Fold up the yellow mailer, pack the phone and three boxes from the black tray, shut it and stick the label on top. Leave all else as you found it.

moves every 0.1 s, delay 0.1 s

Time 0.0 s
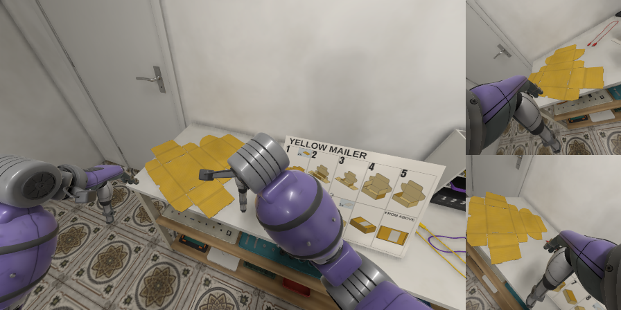C542 R508595323500600500507500600096t515488623i521606624m504606625r487607622e555595269 L428599317500600500493500400096t515512623i521394624m504394625r487393622e411598239

hold
B500501500
B501503499
B501506497
B502509496
B502513494
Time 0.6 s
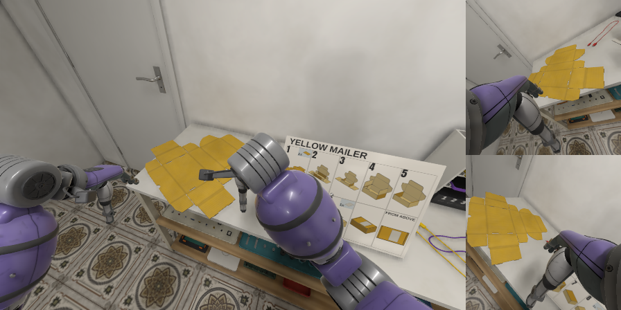C542 R507595323500600500507500600096t515488623i521606624m504606625r487607622e554595269 L428599317500600500493500400096t515512623i521394624m504394625r487393622e410598239

B503516493
B504518492
B504521491
B505524490
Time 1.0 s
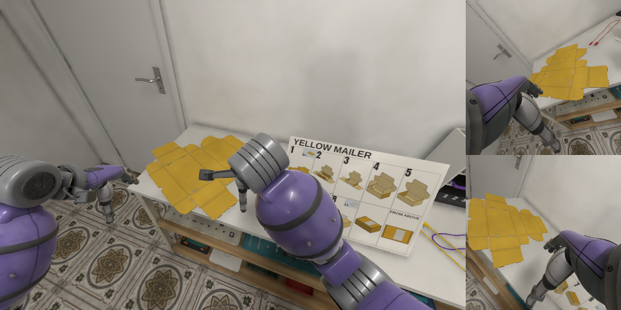C542 R508595323500600500507500600096t515488623i521606624m504606625r487607622e554595269 L428599317500600500493500400096t515512623i521394624m504394625r487393622e409598239

B505527489
B506529488
B506531487
B507532486
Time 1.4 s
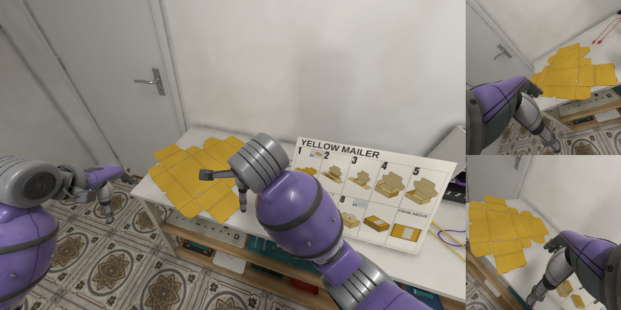C542 R508595323500600500507500600096t515488623i521606624m504606625r487607622e554595269 L428599317500600500493500400096t515512623i521394624m504394625r487393622e409598240

B507533485
B507536485
B507537485
B508538484
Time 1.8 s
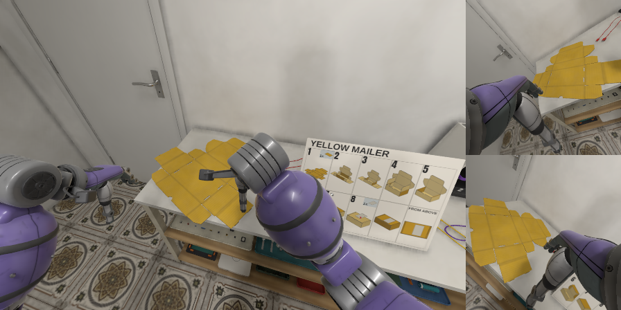C542 R507595323500600500507500600096t515488623i521606624m504606625r487607622e553595269 L428599317500600500493500400096t515512623i521394624m504394625r487393622e408598240

B508538483
B508539483
B508540483
B508540483
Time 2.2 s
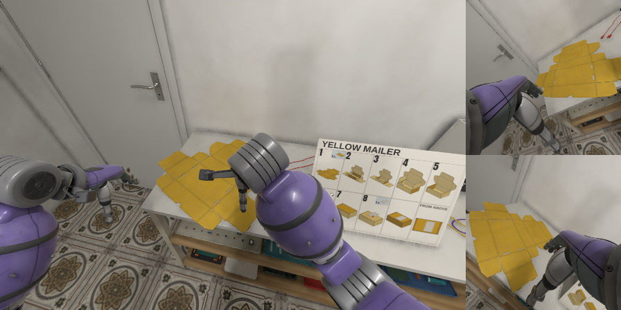C542 R508595323500600500507500600096t515488623i521606624m504606625r487607622e553595269 L428599317500600500493500400096t515512623i521394624m504394625r487393622e409598240

B508540482
B508539483
B508539483
B508537484
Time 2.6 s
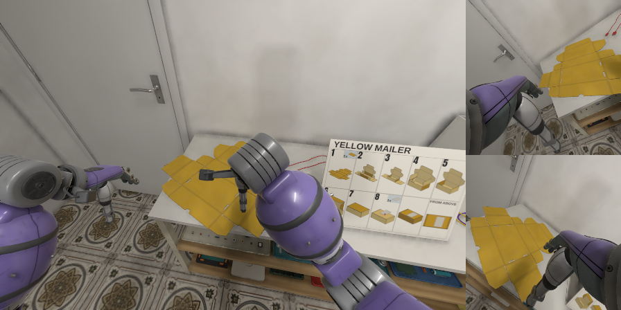C542 R508595323500600500507500600096t515488623i521606624m504606625r487607622e553595269 L428599317500600500493500400096t515512623i521394624m504394625r487393622e409598240

B507536485
B507534486
B507533486
B506532486
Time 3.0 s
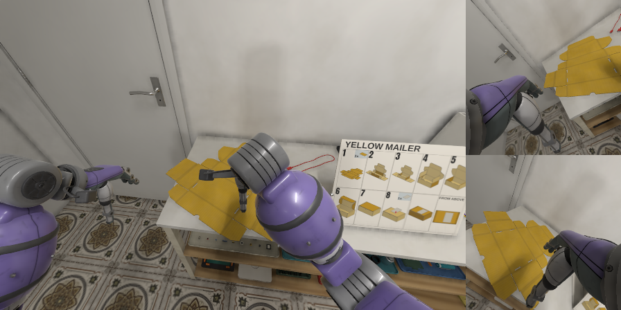C542 R508595323500600500507500600096t515488623i521606624m504606625r487607622e554595269 L428599317500600500493500400096t515512623i521394624m504394625r487393622e409598240

B506530487
B505527489
B505524490
B504521490
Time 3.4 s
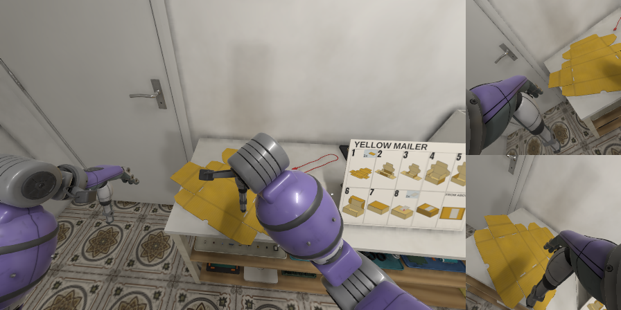C542 R508595323500600500507500600096t515488623i521606624m504606625r487607622e554595269 L428599317500600500493500400096t515512623i521394624m504394625r487393622e410598239

B504519491
B503516493
B503514495
B502510496
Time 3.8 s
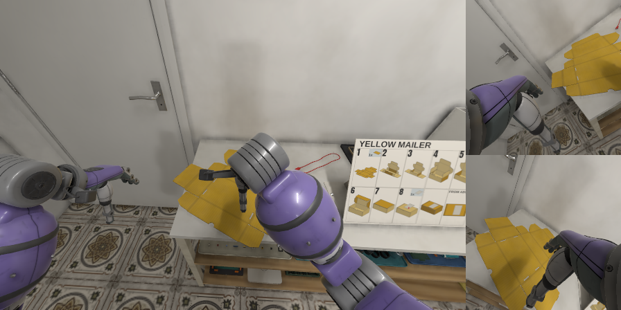C542 R508595323500600500507500600096t515488623i521606624m504606625r487607622e555595269 L428599317500600500493500400096t515512623i521394624m504394625r487393622e410598239

B501507497
B500504498
hold
hold
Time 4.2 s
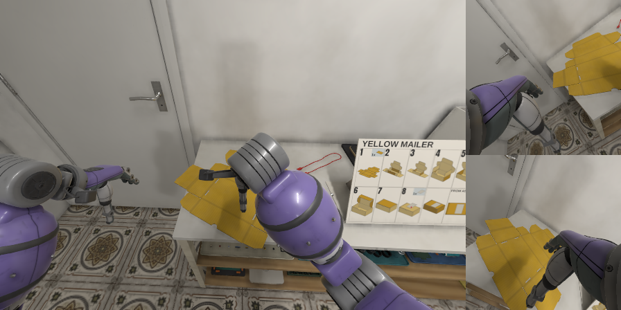C542 R508595323500600500507500600096t515488623i521606624m504606625r487607622e555595269 L428599317500600500493500400096t515512623i521394624m504394625r487393622e411598238

hold
hold
hold
R500503500e497504498 L500503500
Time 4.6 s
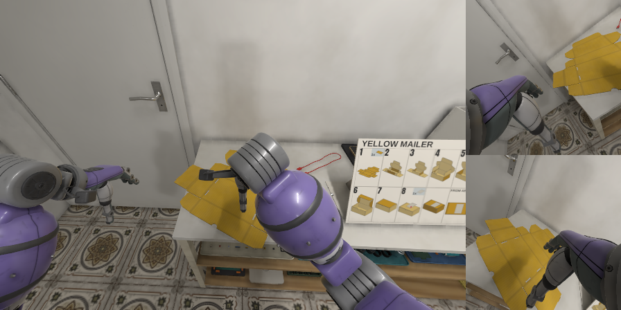C542 R508595323500600500507500600096t515488623i521606624m504606625r487607622e555595269 L428599317500600500493500400096t515512623i521394624m504394625r487393622e411598239

R500511500499500500500e480520489 L500510499499500500500e488501496
R499519499e460536479 L500519499e479504495
R499523498e458539480 L499523499e477507495
R500520499e467533487 L499520500e479508498
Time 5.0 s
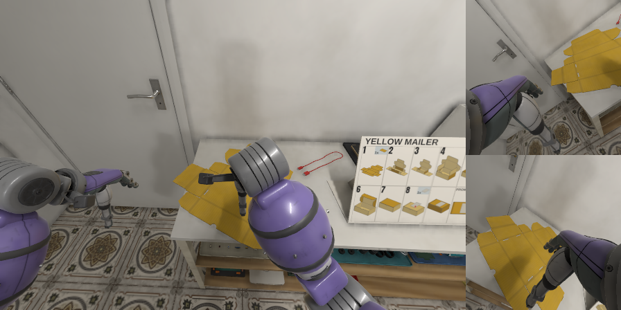C542 R507596320500600499507501600096t515488623i521606624m504606625r487607622e543601259 L428600314500600499493499400096t515512623i521394624m504394625r487393622e404594234

R501513501e474524493 L500513501e480504499
R500504501501500500500e479512494 L501503502501500500500e483495499
R500499501e487503495 L500499501501500500500e490493498
R500499500 Le497496497
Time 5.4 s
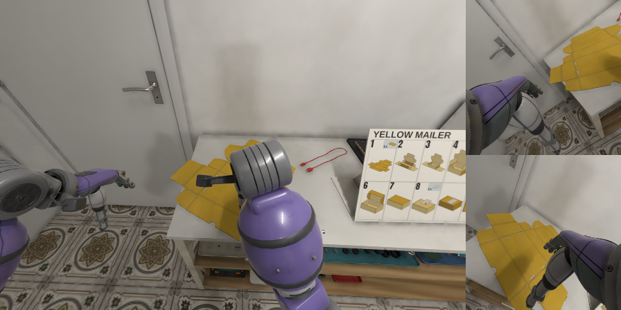C542 R507593318499600500507500600096t515488623i521606624m504606625r487607622e533601254 L428597313500600500493500400096t515512623i521394624m504394625r487393622e397587231

R500501500500500499500
hold
hold
Lt500502500i500497499m500499500
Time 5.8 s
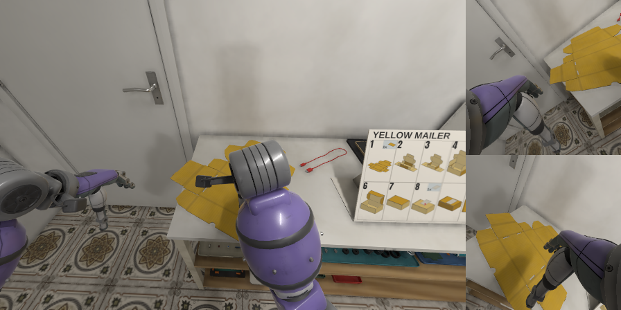C542 R507594318500600500507500600096t515488623i521606624m504606625r487607622e533602254 L428598313500600500493500400096t515512623i521394624m504394625r487393622e397588231

Lt500509496i500489495m500493497r500497498
Lt500517490i500482489m500487492r500489494
Lt501519487i500482487m500480485r500485491
Lt503516488i500485487m500486489r500484489
Lt503509492m500491492
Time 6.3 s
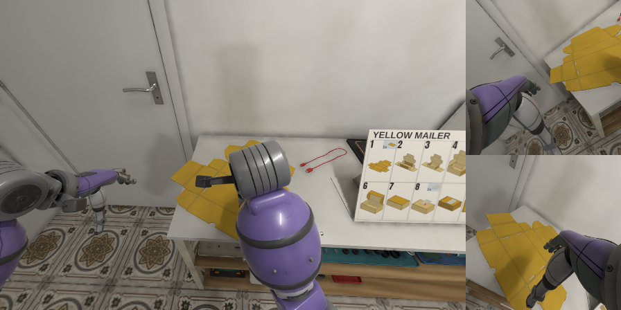C542 R507594318500600500507500600096t515488623i521606624m504606625r487607622e533602254 L428598313500600500493500400096t516531612i521376615m504377614r487381614e397588231

Lt500504496m500495496r500493494
Lt497501498i500498498m500496497r500494495
Lr500496496
Rt500498499i500503498m500501499
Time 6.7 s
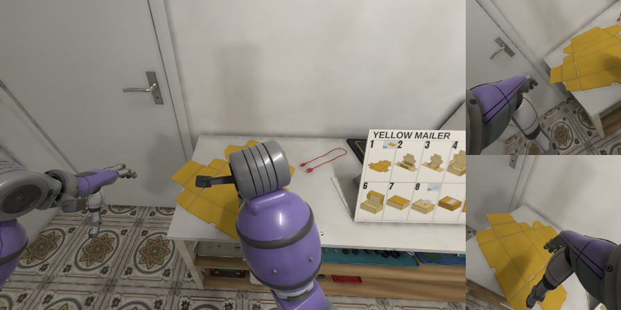C542 R507594318500600500507500600096t515488623i521606624m504606625r487607622e533602254 L428598313500600500493500400096t516536606i521370607m504370609r487371606e397588231

Rt500491496i500511495m500507497r500504498
Rt500483491i500518489m500514492r500510494
Rt500481487i500522484m500520486r500519488
Rt498485488i500515487m500514489r500519486
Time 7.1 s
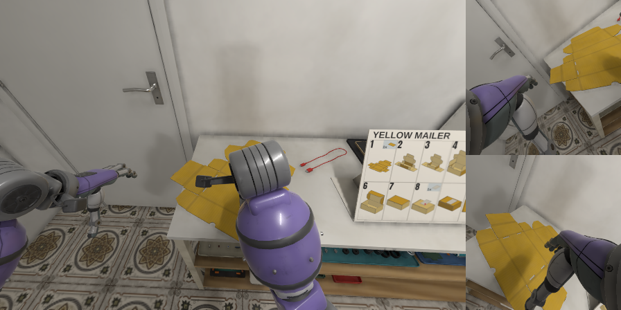C542 R507594318500600500507500600096t515480619i521615620m504613622r487611619e533602254 L428598313500600500493500400096t515536606i521370607m504370608r487369604e397588231

Rt499492492i500508492m500511491
Rt500496496r500507494
Rt501498498
R501501500t501502502i500498502m500497502r500498502 L501500501t500499502i500502502m500502502r500501501
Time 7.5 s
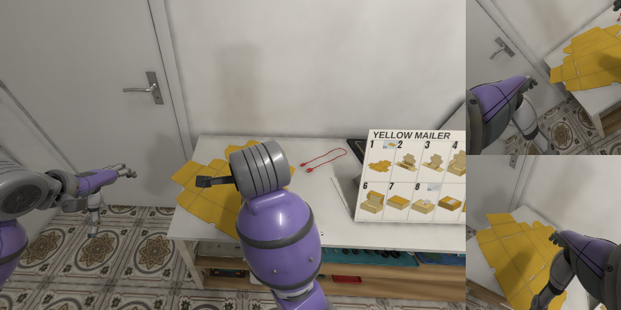C542 R507594318500600500507500600096t514464607i521629607m504630609r487630605e533602254 L428598313500600500493500400096t515536606i521370607m504370608r487369604e397588231

R514508507504500500500t500508507i500492506m500491507r500491507e524505499 L508504515503500500500t500493507i500508507m500507507r500507506
R530516517509500499500t500512510i500488510m500487510r500487510e553509496 L517509532507500499500t500488510i500513510m500512510r500512510
R540522523512500499500t500511508i500488509m500488509r500487509e569506493 L522511543509500499500t500488509i500513510m500513510r500512509
R540523523512500500500t500508504i500489508m500488508r500488508e566502487 L522510545509500499500t501491506i500513509m500514509r500512508
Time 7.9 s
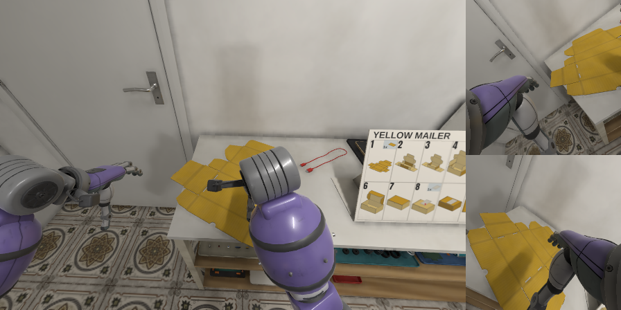C542 R514597322501600506507494600096t515471613i521623613m504622615r487623611e544603253 L431600319500600504493504400096t515530613i521377613m504376615r487376610e399589235

R538523522511500500500t500505502i500487508m500488507r500488507e552501480 L522510544509500499500i500513508m500513508r500512508
R538522522512500500500t500503502i500488507m500488505r500488505 L522511543509500500500t500497501i500514506m500513505r500511506
R539524524512500500500t500503502i500486504m500488502r500488502 L523512544510500500500t500497501i500515503m500513502r500512504
R539525524512499499500t500505503i500488502m500489501r500489501 L524511545510500499500t500494503m500512501r500512501
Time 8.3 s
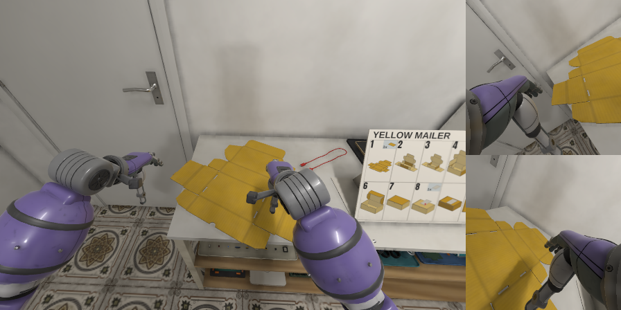C542 R532608334502597525507475597096t515480619i521605624m504605625r487605621e570604244 L441605341501598518493518402096t515520619i521396625m504395625r487392621e411595249

R541525524513500499500t500508504i500491500m500488500r500488500 L525512546510500499500t500492504i500509500m500512500r500512500
R541524523512500499500t500510504i500490500m500487500r500487500 L525512546510500499500t500490504i500510500m500512500r500512500
R527516515508500499500t500512503i500488500m500488500r500488500 L525512545510500499500t500489503i500514500m500511499r500512500
R510506505504500500500t500511501i500487500m500488500r500488500 L524513546510499499500t500490502i500513500m500512500r500512500
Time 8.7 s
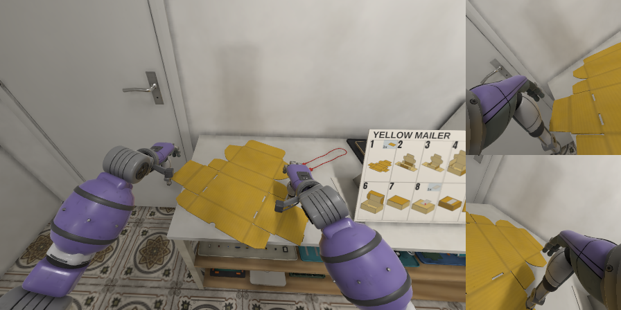C542 R549618345503591540506459591086t515489623i521591625m504590625r487589621e579603237 L452610362502595531494531405085t515511623i521411625m504411625r487408622e423597260

Rt500510500i500488500m500488500r500488500 L523514546510499499500t500491501i500513500m500512500r500512500
R500500500t500512500i500488500m500488500r500488500 L521513545509500500500t500489500i500512500m500512500r500512500
Rt500513500i500493500m500495500r500495500 L521513544509500500500t500489500i500505500m500505500r500511500
Rt500513500i500495500m500495500r500495500 L521513542510500499500t500489500i500504500m500505500r500505500
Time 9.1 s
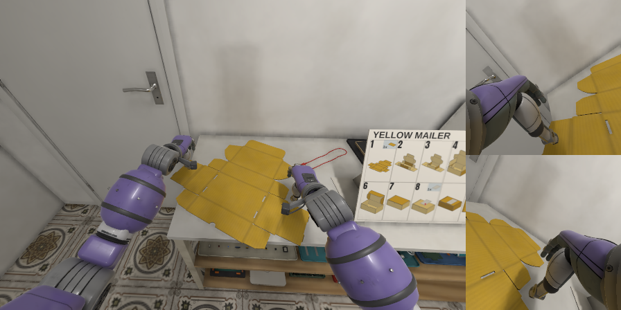C542 R550618345503590543506457590056t515504624i521575625m504575625r487575622e579603236 L461615382503590543494543410056t515497625i521427625m504425625r487423622e436595271

Rt500512500i500497500m500497500 L516509528507500499500t500489500m500503500r500504500
Rt500512500 L506503510t500489500m500503500
Rt501507499i500495499m500497499 Lt500488500r500501500
Rt501500500i500499500m500499500 L500500500501500500500t500493499i500505499m500503499
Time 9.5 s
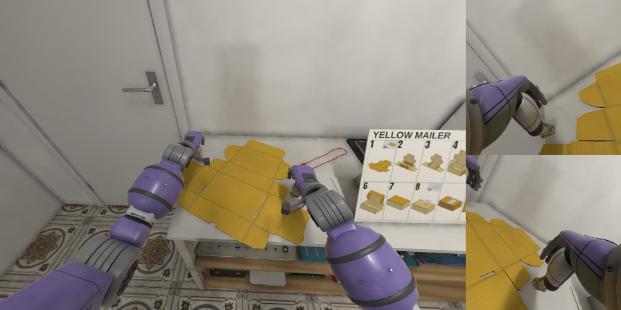C542 R550618345503590543506457590037t515519624i521571625m504571625r488571622e579603236 L466618392503587549495549413040t515484625i521429625m504429625r487429622e442593275

Rt500503500 Lt500499500i500500501m500501500
R501501501t500513498i500495499m500497499 L500501500t500497499i500500501
R502508504t499503500i500501500m500501500 L502508503t501484497i500506499m500503499
R505517508m500501500 L505517507t500498500i500499499m500499500
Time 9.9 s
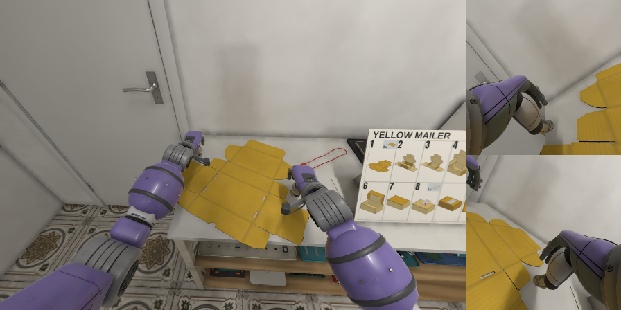C542 R550619346503590543506457590026t515527623i521567625m504569624r488571622e578603236 L466619392503587550495550414033t515478624i521430626m504430625r487429622e443593276

R506522510t500495501m500502501 L508522510i500498500
R506523510 L507522510
R503521507 L506520507
R501518503 L503518503
